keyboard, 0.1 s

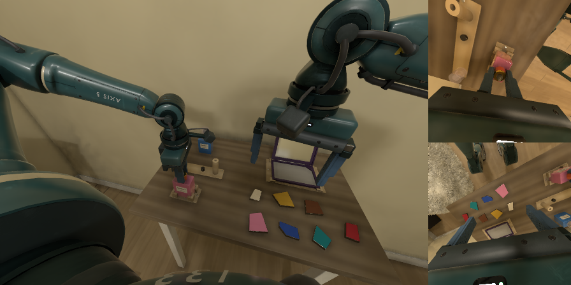R 137 213 205, 0 100 0, -88 0 47, 110. L -95 353 307, 0 100 0, -11 0 -99, 25. Base. Camera 1229, 0 60 80, 100 0 0

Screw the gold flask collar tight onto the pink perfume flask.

L> e7 x4
